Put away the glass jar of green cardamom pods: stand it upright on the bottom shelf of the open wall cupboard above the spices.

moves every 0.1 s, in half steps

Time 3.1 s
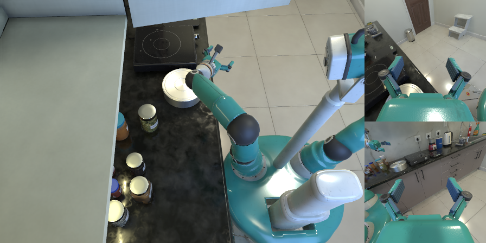C560 R684715464411507545545514588096e701679383 L540705448552529580578522441096e543669340

R500498500 L500498500
L498498500500498500500
L494498501498492498500
L486500501498486498500
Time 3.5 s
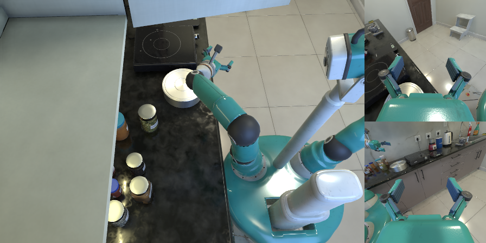C560 R684715464411507545545515588096e702680383 L539705449549530582580521444096e543669340

L478502502495478497500
L470504504493470495500
L462506503493462493500
L453510499494454491500
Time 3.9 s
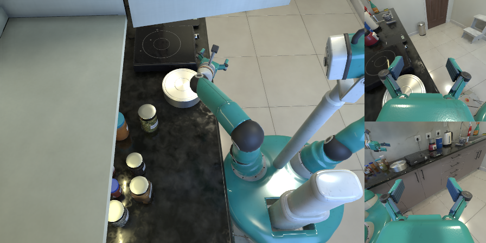C560 R684715464411507545545515588096e702680383 L533707449533532589590516461096e545670336

L444512496494448491500
L440512493494446491500
L435514490494444491500
L434516484496444491500
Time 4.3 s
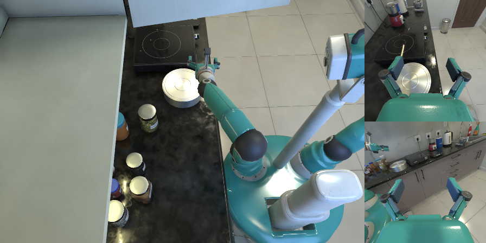C560 R684715464411507545545515588096e702680383 L518711448494535594600507503096e547672329

L433516480496444491500
L432516474496444491500
L432518472499442492500
L433518468499442494500
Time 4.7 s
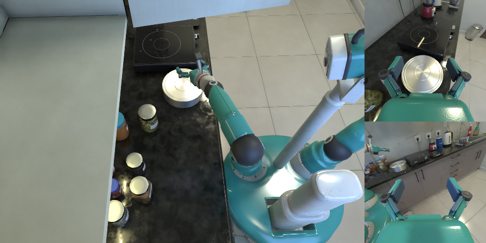C560 R684715464411507545545515588096e702680383 L504715442459538583590501544096e545673326

L436516465499442494500
L440518461499442496500
L443520458500442498500
L447518455500442498500
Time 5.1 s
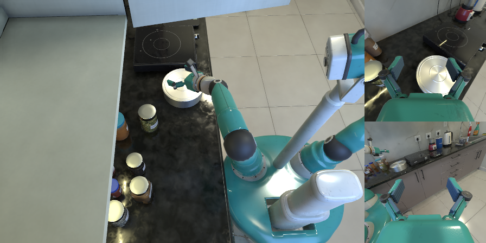C560 R684715464411507545545515588096e702680383 L493719434433539563568499573096e540673330

L452516452500442498500
L458516449500442502500
L462516448501444504500
L468514449499446504500
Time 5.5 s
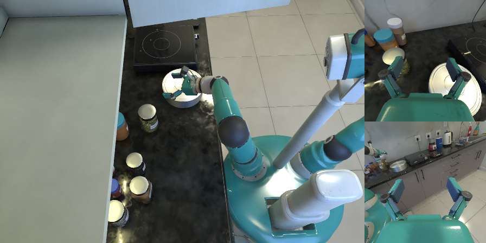C560 R684715464411507545545515588096e702680383 L482723422411538526528498596096e536671340

L475512452499448506500
L482512457500454508500
L484510460498460509500
L489506463498464509500
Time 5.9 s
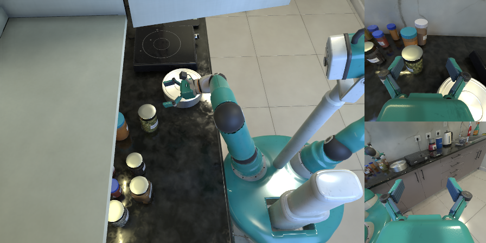C560 R684715464411507545545515588096e702680383 L478726412406533496495500600096e533670351

R500496498 L492504469500470508500
L493504475499476506500
L496502480499480504500
L497502484499484504500
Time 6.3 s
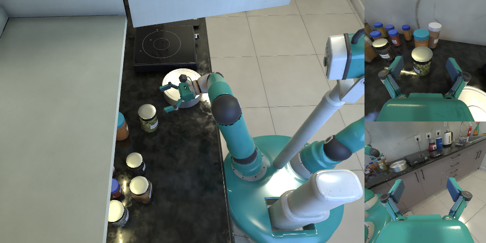C560 R684715464411507545545515588096e701679383 L477727407407529479478500598096e532670359

L498500488499490504500
L499498494498494502500
L500498498
hold
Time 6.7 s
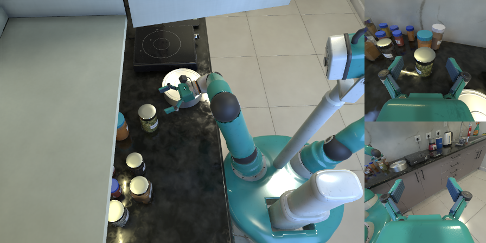C560 R684715464411507545545515588096e701679383 L477728406407528476475500597096e531671361

hold
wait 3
L500494498
hold
hold
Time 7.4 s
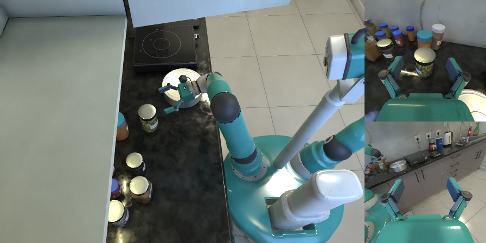C560 R684715464411507545545515588096e701679383 L477727406407528476475500597096e531670361

hold
L498502498
L491510496
L482522493
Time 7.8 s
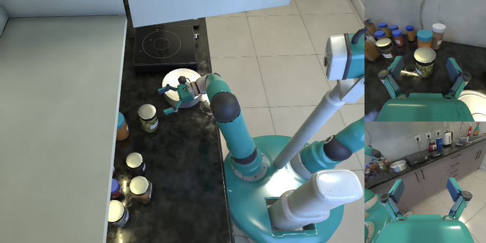C560 R684715464411507545545515588096e701679383 L476729406407527476475500597096e531671361

L474534493
L468546490
L461554489
L461554489
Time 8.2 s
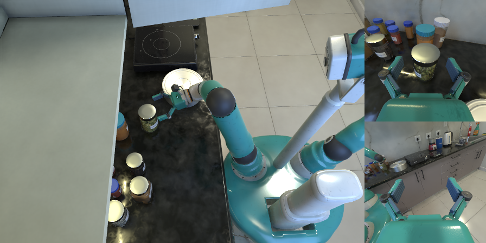C560 R684715464411507545545515588096e701679383 L469738404407527475475500597096e528672367

L464550491
L468544492
L472538493
L477534494
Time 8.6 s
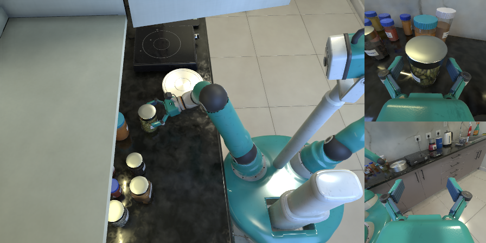C560 R684715464411507545545515588096e701679383 L462749402407527475475500597096e523675373

L478528494
L483522495
L487516496500502500500
L491512496
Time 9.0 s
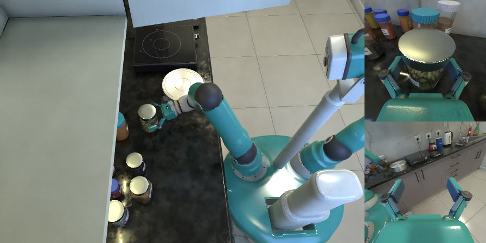C560 R684715464411507545545515588096e701679383 L458755401407527476475500597096e520678377

L493508497
hold
hold
L500496500500500500460
L500496500500500500460
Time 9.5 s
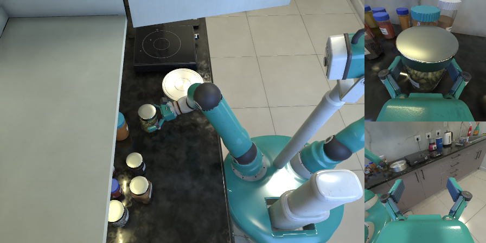C560 R684715464411507545545515588096e701679383 L457756401407527476475500597096e519679377

L500498498500500500460
L500498498500500500460
L500496500500500500460
L500496500500500500490
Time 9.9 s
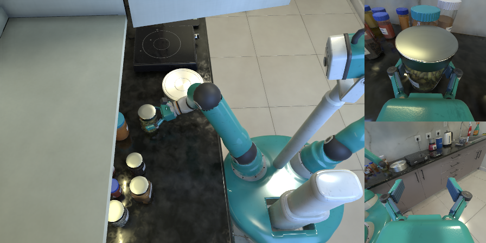C560 R684715464411507545545515588096e701679383 L457756401407527476475500597078e519679377

L500496500500500500490
L500496500500500500490
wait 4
L500488500
L500480500
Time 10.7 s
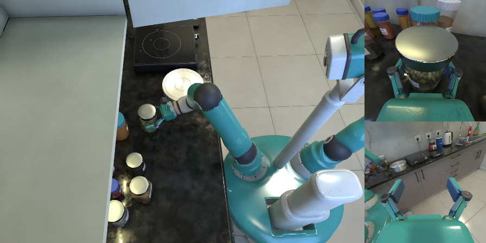C560 R684715464411507545545515588096e701679383 L457755401407528476475500597078e519679377

L502464498
L504450497
L508436500
L515426503
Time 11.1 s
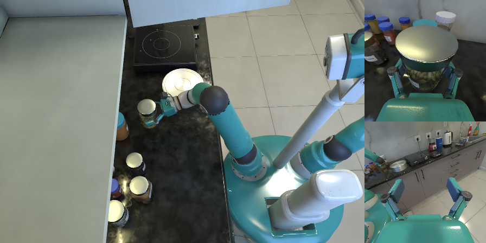C560 R684715464411507545545515588096e701679383 L458745401407528476475500597078e524675371

L523424506
L530430507
L534444508
L532460508
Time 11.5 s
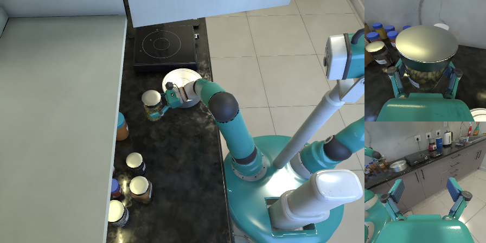C560 R684715464411507545545515588096e701679383 L464733402407528476475500597078e530671362

L525474505
L517484503
L508492500
hold
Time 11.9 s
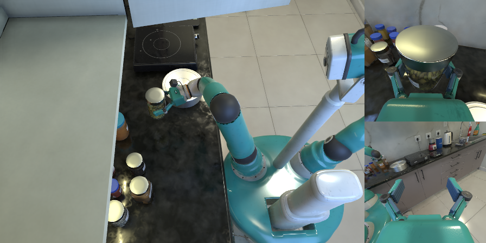C560 R684715464411507545545515588096e701679383 L468730403407527476475500597078e531671360

hold
R500494500 L502494500
R500486500e500490500 L502484500e500488500
R502474500e500476500 L500472500e500476500
R502462498e500464500 L500460500e500464500
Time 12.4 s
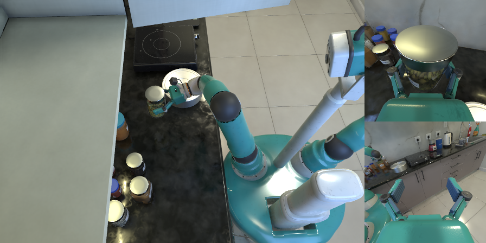C560 R684713464411507545545515588096e701677383 L468727403407527476475500597078e531668360

R502452498e500458498 L500452500e502460498
R500446498e497456496 L502444500e503458493
R500448498e498458498 L502446498e503458493
R500452500e500458500 L500450498e502458498
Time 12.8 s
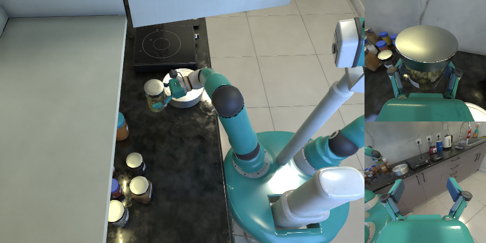C560 R684701463411507545545515588096e701668382 L468716403407528476475500597078e531659359

R500456500e500458500 L500454500e500458500
R500456500e500458500 L500454500e500458500
R502458500e500460502 L502458500e500458502
R502458498e500460500 L502456498e500458500
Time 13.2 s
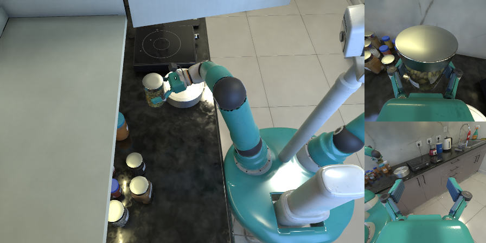C560 R684692464411507545545515588096e701659382 L468707404407528476475500597078e531650359

R502456498e500460500 L502454498e500458500
R500456498e500458500 L500454498e500458500
R500454500e500458500 L500454500e500458500
R500456500e500460500 L500456500e500458500
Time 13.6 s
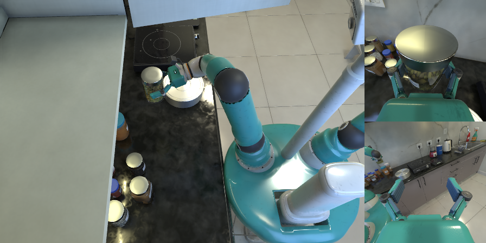C560 R684683464411507545545515588096e701650382 L468698404407527476475500597078e531641359

R502456500e500460500 L502454500e500458498
R502458498e500460500 L502454498e500458500
R502458498e500458500 L502454498e500458500
R500462500e502460502 L500462500e499458504
